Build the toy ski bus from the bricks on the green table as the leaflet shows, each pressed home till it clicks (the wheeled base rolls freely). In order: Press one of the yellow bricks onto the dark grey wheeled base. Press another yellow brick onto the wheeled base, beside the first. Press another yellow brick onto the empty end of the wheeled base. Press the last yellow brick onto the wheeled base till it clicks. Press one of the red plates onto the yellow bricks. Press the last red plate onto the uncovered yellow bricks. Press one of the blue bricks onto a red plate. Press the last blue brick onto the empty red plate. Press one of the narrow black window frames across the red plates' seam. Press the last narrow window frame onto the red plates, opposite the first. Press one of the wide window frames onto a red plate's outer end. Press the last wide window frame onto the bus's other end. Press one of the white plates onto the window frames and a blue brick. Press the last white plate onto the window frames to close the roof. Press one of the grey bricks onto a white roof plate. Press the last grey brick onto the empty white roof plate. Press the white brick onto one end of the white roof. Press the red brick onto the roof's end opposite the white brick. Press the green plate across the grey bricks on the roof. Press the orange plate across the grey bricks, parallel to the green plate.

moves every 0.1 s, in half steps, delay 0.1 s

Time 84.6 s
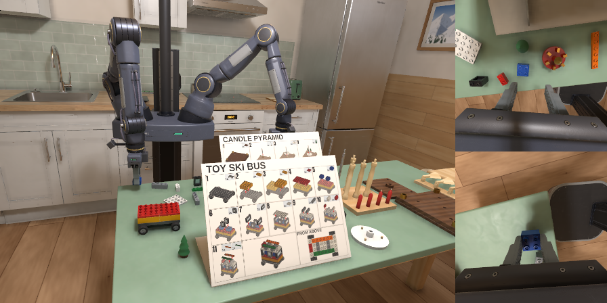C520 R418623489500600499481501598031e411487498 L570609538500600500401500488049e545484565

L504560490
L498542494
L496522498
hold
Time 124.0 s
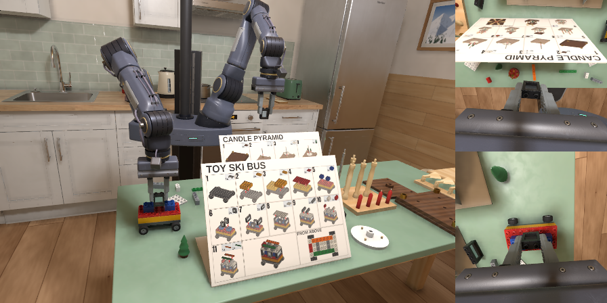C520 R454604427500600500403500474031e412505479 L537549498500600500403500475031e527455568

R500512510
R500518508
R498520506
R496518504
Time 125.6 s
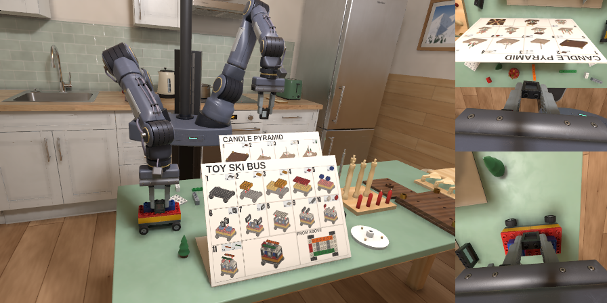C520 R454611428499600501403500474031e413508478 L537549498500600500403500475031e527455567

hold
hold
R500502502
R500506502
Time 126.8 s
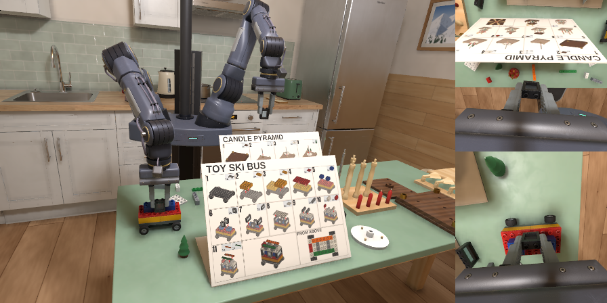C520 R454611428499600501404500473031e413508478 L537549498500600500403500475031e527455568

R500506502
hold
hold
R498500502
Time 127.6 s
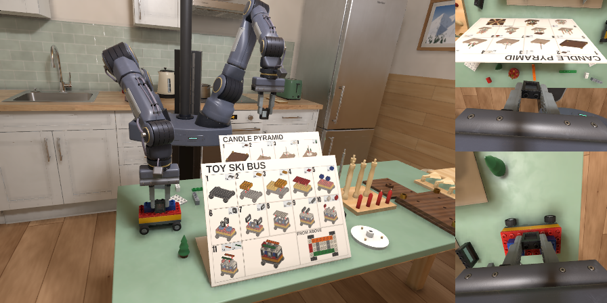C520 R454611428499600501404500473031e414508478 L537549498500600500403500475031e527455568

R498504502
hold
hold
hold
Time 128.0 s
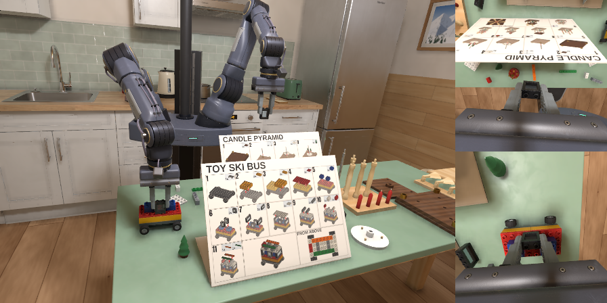C520 R454612428499600501404500473031e414509478 L537549498500600500403500475031e527455568

hold
R498504502
R498510502
R498512502
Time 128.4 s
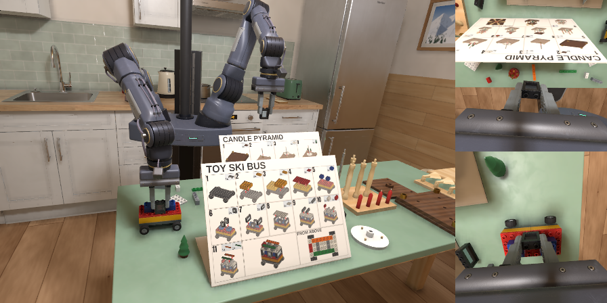C520 R454612428499600501404500473031e414509478 L537549498500600500403500475031e527455567

R498512502
R498512500
R498514500e496516494
hold
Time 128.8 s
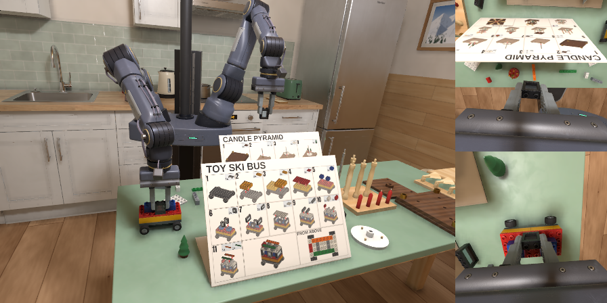C520 R455612428500600501404500473031e413510477 L537549498500600500403500475031e527454567

R496514500
R498508500
R498504500
R498502500
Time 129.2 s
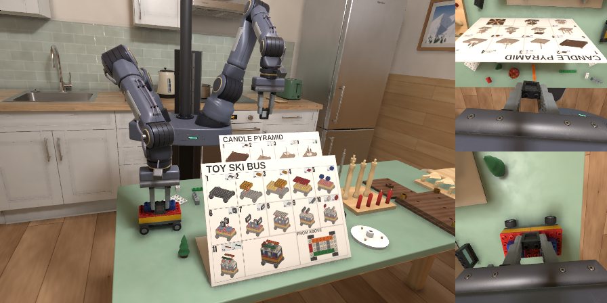C520 R454612428499600501404500473031e413510477 L537549498500600500403500475031e527455567

hold
hold
R498502502498500500515
hold
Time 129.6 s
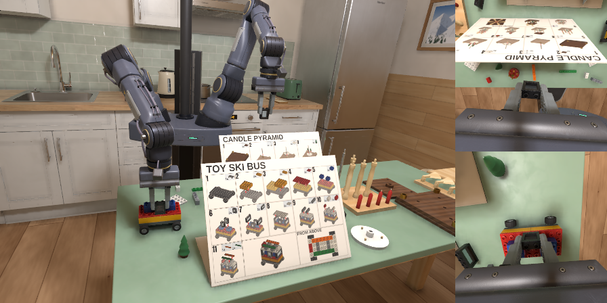C520 R454612428499600501404500473031e413510477 L537549498500600500403500475031e527455567

hold
hold
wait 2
R500496502
R500476502
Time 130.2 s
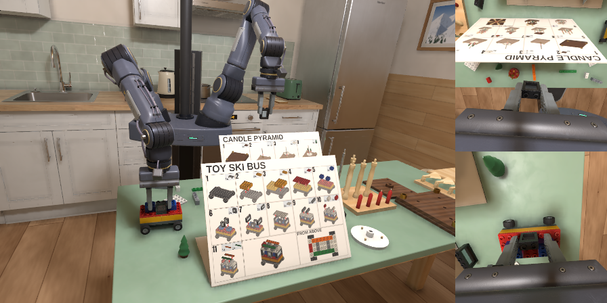C520 R454613428499600501404500473046e413510477 L537549498500600500403500475031e527454567

R498456508500496500500 L494498498
R491452532500478500500 L476498487
R483460558500456500500 L451498471
R478476577500442500500 L421498452
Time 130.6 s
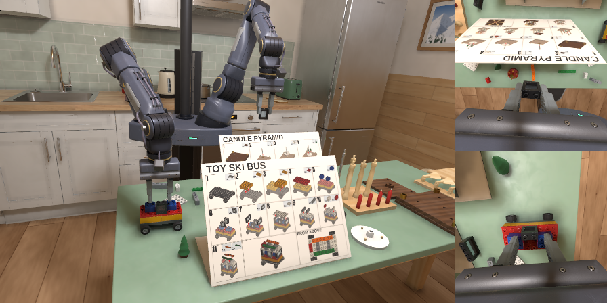C520 R453604432499600500408499462046e409500481 L534549495500600500403500475031e529455565

R474488587500436500500 L400498439
R474494595500432500500 L392500431
R478494595500434500500 L396502431
R478496597500432500500 L396500429
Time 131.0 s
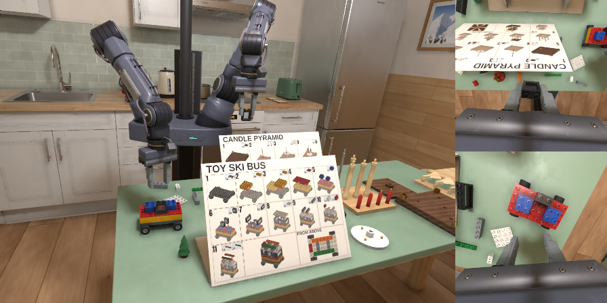C520 R448602451499600499436499423046e401489486 L514549482500600500403500475031e534458547

R478500593502434500500e466476519 L396500429498498500500
R478500595502432500500e466480517 L388506425
R478498593502432498500 L386514425
R478498595500432498500 L388524427
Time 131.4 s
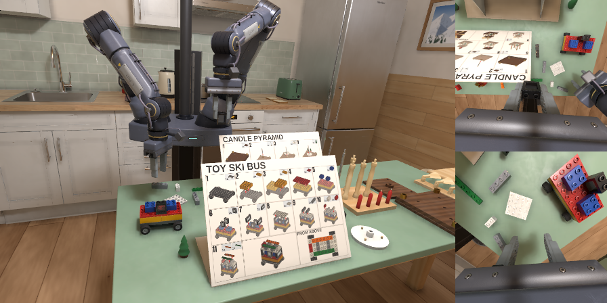C520 R443602471500600500482500402046e394484491 L491550465500600500403501474031e530464523

R480498593500436500500 L392534433
R482500586500442500500 L394546435
R484502572502452500500 L400556439500498500500
R489500552502466500500 L413572444
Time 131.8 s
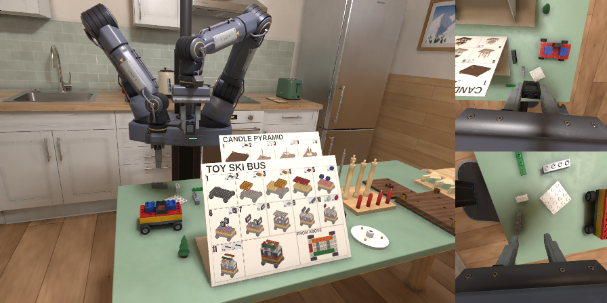C520 R439602489501600499527499404046e393479494 L468558450501600500403501474031e515475502

R493498534500478500500 L425588450e438570428
R498498518500488500500 L445606461
L463616473
R500500502 L482610482
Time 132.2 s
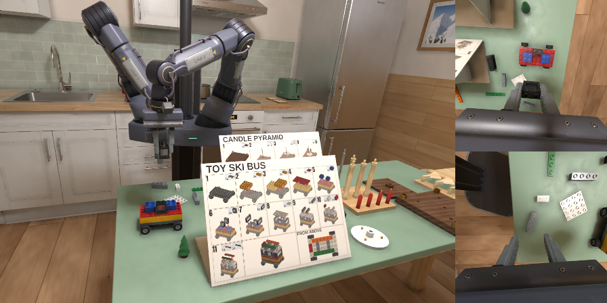C520 R438602495501600500541499409046e393478495 L454575441501600501404501473031e505486491

L492594490
L498570498
L500546502
L502522502
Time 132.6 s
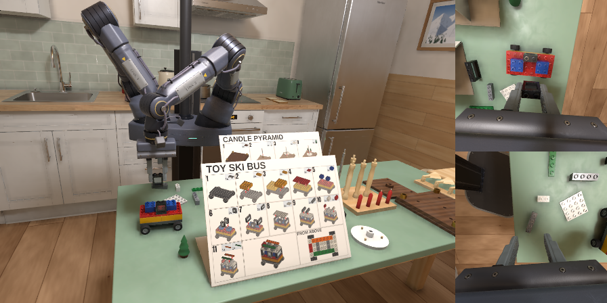C520 R438602495501600500541500409046e393479495 L450597439501600501404501473031e499498484

hold
hold
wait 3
R502500502
R504500502 L502498502
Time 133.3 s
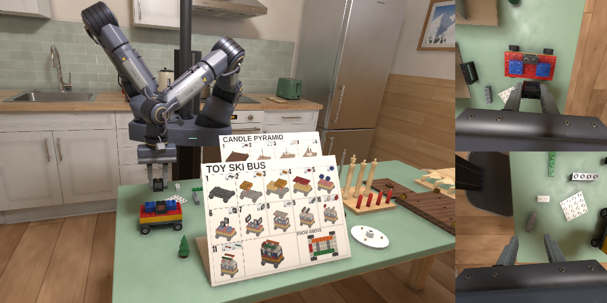C520 R438602495501600500541500409046e393479495 L450599439501600500404501473031e499498483

hold
hold
hold
L504506508
L508516512e512510496
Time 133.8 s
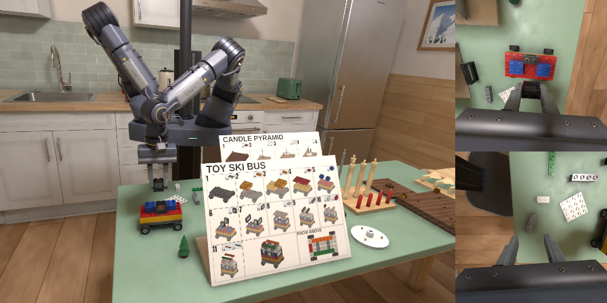C520 R438602495501600500541500409046e394479495 L451599439501600500404501473031e499498483

L506530510500498502500e508518492
L502538506e498522490
L500536506500500500500e494522490
L500528504
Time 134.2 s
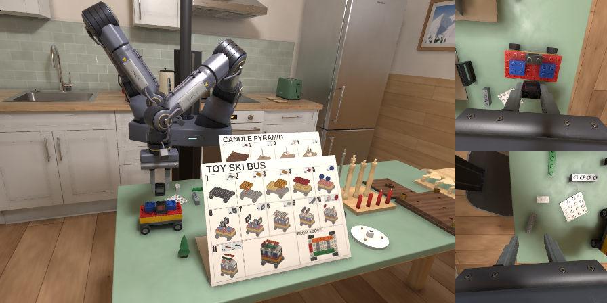C520 R438602495501600500541500409046e394479495 L452606440500600501404500472031e500502482

L500520502
L500516500
L500512500
L500508500
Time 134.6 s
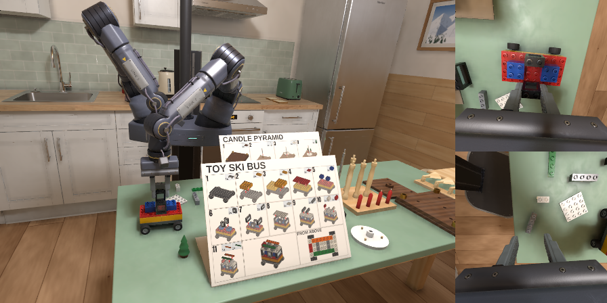C520 R438602495501600500541500409046e394479495 L452610440500600501404500473031e499504481

L500506502
L500506502
hold
hold
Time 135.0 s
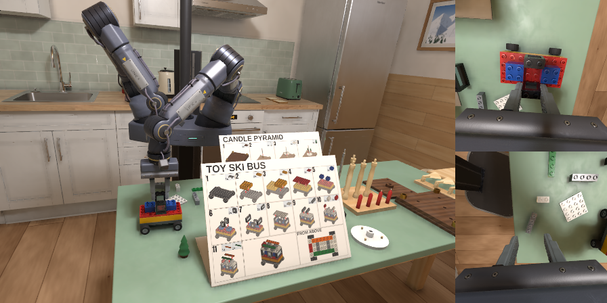C520 R438602495501600500541500409046e394479495 L451611440500600500404500473031e499505480

L502500504
L502498504
L502498500
L502498496
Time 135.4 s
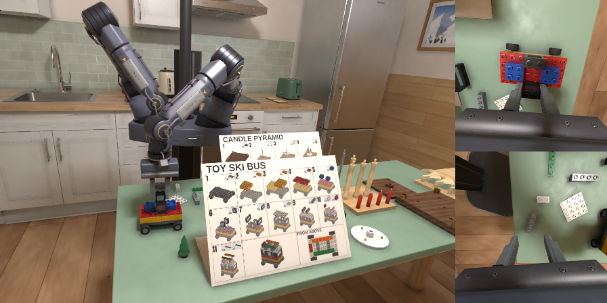C520 R438602495501600500541500409046e394479495 L452611440500600500404500473031e499505481

L502502498
L500506500
hold
R500500502 L502506502
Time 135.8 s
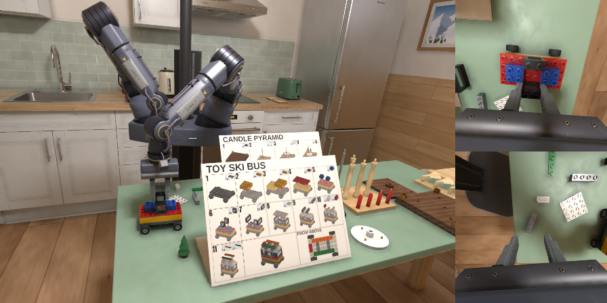C520 R438602495501600500541500409046e394479495 L452611439500600500404500473031e499505480

hold
hold
hold
L502502502
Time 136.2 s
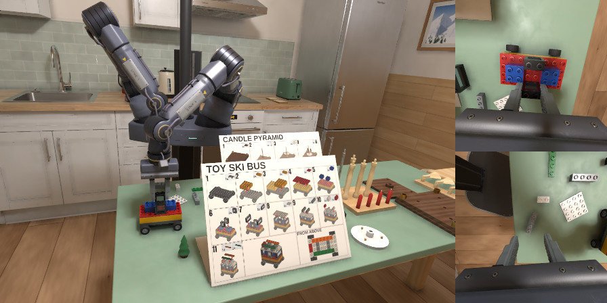C520 R438602495501600500541500409046e394479495 L452611439500600500404500473031e499505480

L502498502
L502496500
L500496500500502500500
L500502502
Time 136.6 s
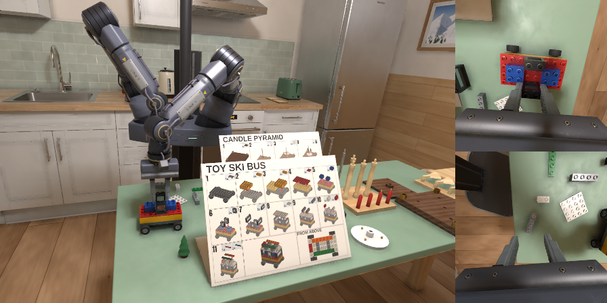C520 R438602495501600500541500409046e394479495 L452611439500600501404500473031e499505480

L502508504
hold
L502506504
hold
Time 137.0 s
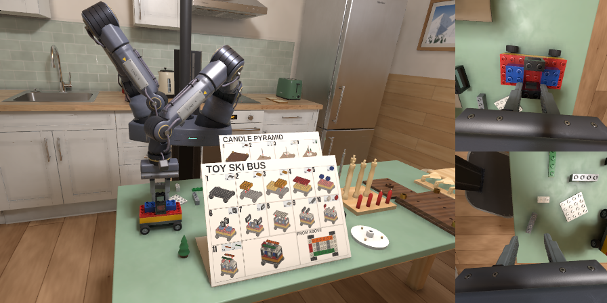C520 R438602496501600500541500409046e394479495 L452611439500600500404500474031e499505480

hold
hold
hold
L502510504
